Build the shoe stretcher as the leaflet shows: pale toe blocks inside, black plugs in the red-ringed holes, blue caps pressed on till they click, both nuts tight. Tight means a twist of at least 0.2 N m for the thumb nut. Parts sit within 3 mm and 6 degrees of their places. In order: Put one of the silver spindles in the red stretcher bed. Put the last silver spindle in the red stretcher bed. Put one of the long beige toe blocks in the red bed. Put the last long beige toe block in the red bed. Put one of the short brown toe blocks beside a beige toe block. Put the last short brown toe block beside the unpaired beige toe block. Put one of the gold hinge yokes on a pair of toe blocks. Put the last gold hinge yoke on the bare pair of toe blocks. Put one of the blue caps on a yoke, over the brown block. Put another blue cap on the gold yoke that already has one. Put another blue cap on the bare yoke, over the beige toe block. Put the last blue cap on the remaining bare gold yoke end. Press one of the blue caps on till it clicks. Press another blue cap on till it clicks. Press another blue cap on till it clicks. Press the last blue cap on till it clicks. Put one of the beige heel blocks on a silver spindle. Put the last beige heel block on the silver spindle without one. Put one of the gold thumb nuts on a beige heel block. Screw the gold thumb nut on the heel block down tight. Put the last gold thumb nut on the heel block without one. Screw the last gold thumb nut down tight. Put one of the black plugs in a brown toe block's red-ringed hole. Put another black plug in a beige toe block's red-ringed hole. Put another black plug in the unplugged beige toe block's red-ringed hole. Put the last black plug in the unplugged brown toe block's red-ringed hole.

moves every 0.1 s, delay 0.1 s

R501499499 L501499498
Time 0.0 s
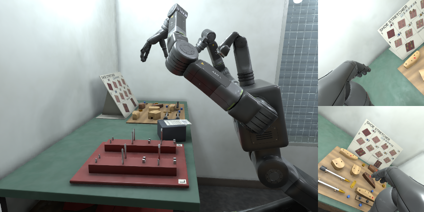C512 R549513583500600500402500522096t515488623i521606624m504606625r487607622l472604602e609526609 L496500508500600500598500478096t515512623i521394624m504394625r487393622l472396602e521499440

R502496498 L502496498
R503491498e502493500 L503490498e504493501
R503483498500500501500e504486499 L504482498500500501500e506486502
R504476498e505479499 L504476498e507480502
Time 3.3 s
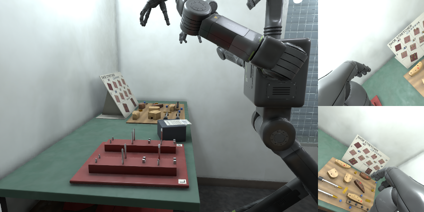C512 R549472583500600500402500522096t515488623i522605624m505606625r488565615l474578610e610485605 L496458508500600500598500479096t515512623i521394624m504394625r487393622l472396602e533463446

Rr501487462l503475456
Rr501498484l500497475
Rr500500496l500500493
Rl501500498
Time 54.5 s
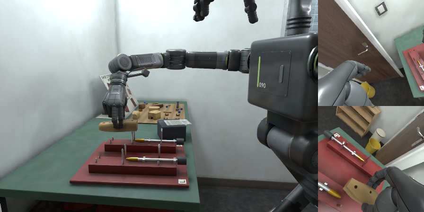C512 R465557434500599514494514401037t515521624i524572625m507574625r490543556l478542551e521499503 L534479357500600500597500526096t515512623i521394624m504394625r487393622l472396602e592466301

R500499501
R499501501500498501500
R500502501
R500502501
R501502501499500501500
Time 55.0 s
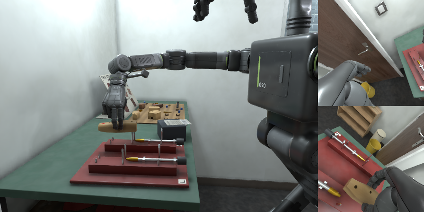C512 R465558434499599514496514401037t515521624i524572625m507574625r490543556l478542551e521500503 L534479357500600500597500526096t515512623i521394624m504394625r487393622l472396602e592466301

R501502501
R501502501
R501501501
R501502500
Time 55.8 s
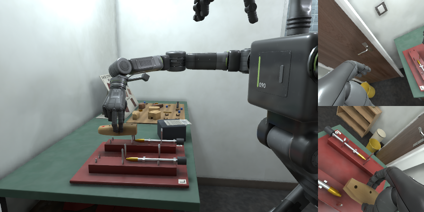C512 R465561434499599513496513401037t515521624i524572625m507574625r490543556l478542551e521501503 L534479357500600500597500526096t515512623i521394624m504394625r487393622l472396602e592466301

R501505501
R501505501
R501505500
R501505500
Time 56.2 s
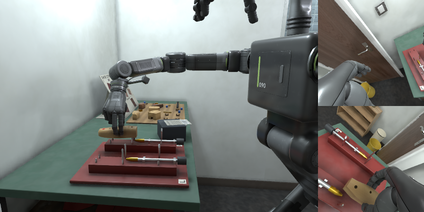C512 R465563435499599513496513401037t515521624i524572625m507574625r490543556l478542551e521503503 L534479357500600500597500526096t515512623i521394624m504394625r487393622l472396602e592466301

R501504500
R501505501
R501505501
R501505501
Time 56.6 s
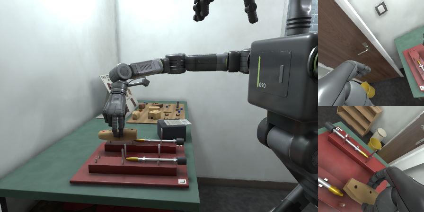C512 R465566435499599513496513401037t515521624i524572625m507574625r490543556l478542551e521504503 L534479357500600500597500526096t515512623i521394624m504394625r487393622l472396602e592466301

R501503500
R501502500
R501501500
R501502501
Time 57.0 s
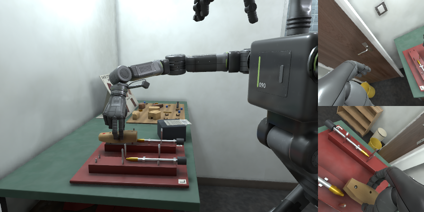C512 R465568434499599513496513401037t515521624i524572625m507574625r490543556l478542551e521505503 L534479357500600500597500526096t515512623i521394624m504394625r487393622l472396602e592466301

R501503501t504537487
R501504501
R500505501
R501505501
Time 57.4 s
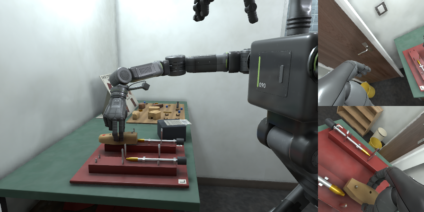C512 R465569434499599513496513401037t515521624i524571625m507574625r490543556l478542551e521506503 L534479357500600500597500526096t515512623i521394624m504394625r487393622l472396602e592466301

R501504501
R501502500
hold
R501500500
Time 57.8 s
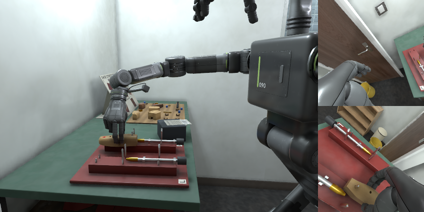C512 R465571434499599513496513401037t515521624i524571625m507573625r490543556l478542551e521507502 L534479357500600500597500526096t515512623i521394624m504394625r487393622l472396602e592466301

R501500501
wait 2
Rt502522495i499489498m499488497
Rt500502500i500499500m500499500
Rt500499500i500501500m500501500
Rt500499500i500502500m500502500
Rt500499500i500502500m500502500
Rt500498500i500502500m500502500
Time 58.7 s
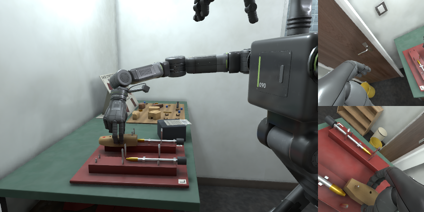C512 R465571434499599513496513401041t515518625i524573626m507575626r490543556l478542551e521508502 L534479357500600500597500526096t515512623i521394624m504394625r487393622l472396602e591466301

Rt500492500i500507500m500507500r500499502l500499501
Ri500509500m500508500r500498506l501498505
Rt500495500i500506500m500505500r500498504l500499504
Rm500501500r500497504l500500505
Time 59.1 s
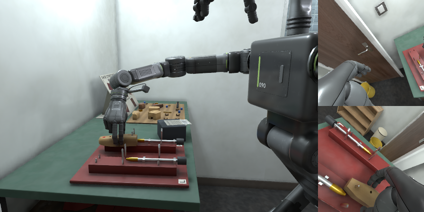C512 R465572434499599513496513401054t515512625i524580626m507582626r490542558l478541552e521508502 L534479357500600500597500526096t515512623i521394624m504394625r487393622l472396602e591466301

R500491500r500498504l500499504e499492499
R500476500l501499504
R501462506499502500500
R501457520499506500500t500501500r500500502
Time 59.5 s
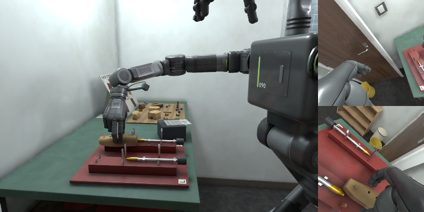C512 R465568434498599513496513401057t515511625i524582626m507583626r490539563l478539558e521505502 L534479357500600500597500526096t515512623i521394624m504394625r487393622l472396602e591466301

R501465537499512500500
R501480551499517500500r500501501e519486543
R501494559498520500500r500501501e522493546
R501501562498520500500e527497546
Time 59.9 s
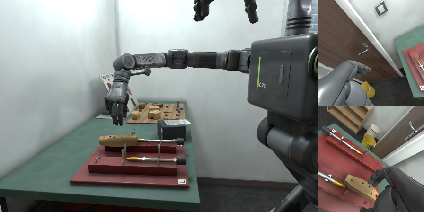C512 R465555447500599512481512402056t515511625i524582626m507583626r490539565l479539559e525498515 L534479357500600500597500526096t515512623i521394624m504394625r487393622l472396602e592466301

R501504563498521500500e528501543
R500502562498521500500e528501538
R501503561499521500500e530501535
R501501562499521500500e529499531
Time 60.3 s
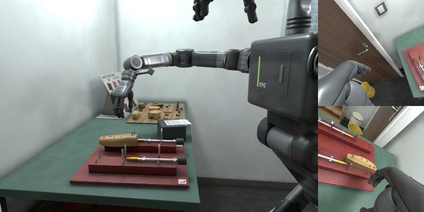C512 R465556471503600508455509411056t515511625i524582626m507583626r490540566l479539559e536498532 L534479357500600500597500526096t515512623i521394624m504394625r487393622l472396602e591466301

R501501562499521501500
R501503561498520501500
R501503561499520501500
R501503561499520501500
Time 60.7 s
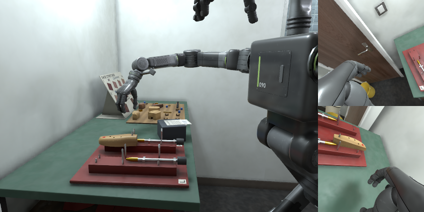C512 R464557495504600505431506428056t515511625i524582626m507583626r490540566l479539559e547498544 L534479357500600500597500526096t515512623i521394624m504394625r487393622l472396602e591466301

R501502561499521501500
R501502561499521501500e521500514
R501502561499521502500e520499512
R501502561500521502500
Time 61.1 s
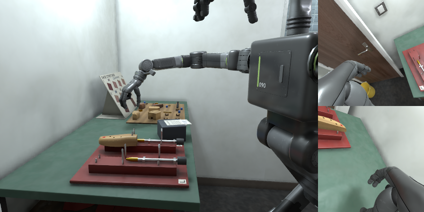C512 R464559520504600502414504450056t515511625i524582626m507583626r490540566l479539559e557500551 L534479357500600500597500526096t515512623i521394624m504394625r487393622l472396602e591466301

R501503560500521502500
R501504560500521501500
R501509559500520501500
R500517555500519502500
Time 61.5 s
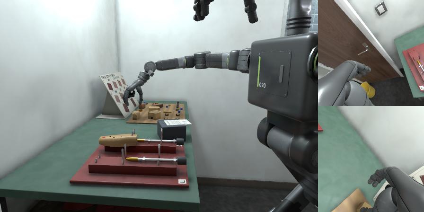C512 R464561544502600500403502477056t515511625i524582626m507583626r490540566l479539559e563500554 L534479357500600500597500526096t515512623i521394624m504394625r487393622l472396602e591466301

R501526544500515502500
R501529527500510501500
R500523511
R500512502501501500500
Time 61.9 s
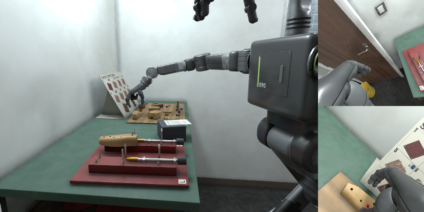C512 R464570562500600499400500497056t515511625i524582626m507583626r490540566l479539559e563503554 L534479357500600500597500526096t515512623i521394624m504394625r487393622l472396602e591466301

hold
hold
hold
hold
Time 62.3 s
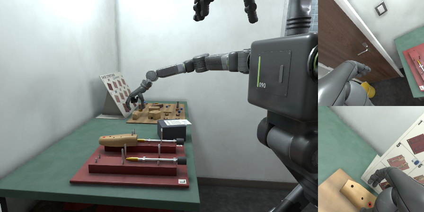C512 R464573563500600499400500498056t515511625i524582626m507583626r490540566l479539559e562504554 L534479357500600500597500526096t515512623i521394624m504394625r487393622l472396602e592466301

hold
R500499498
R500499497
hold
